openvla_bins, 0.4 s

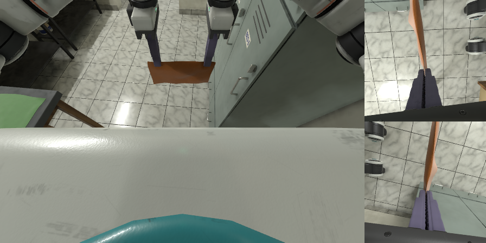R 91 -217 440, 0 41 91, 1 -91 41, 2. L -90 -217 441, 0 41 91, 0 91 -41, 2. Base. Head 0 66. Camera 1256, 0 -41 -91

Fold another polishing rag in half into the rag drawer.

127 128 128 128 128 128 4 128 128 128 128 128 128 4 93 124 170 128 128
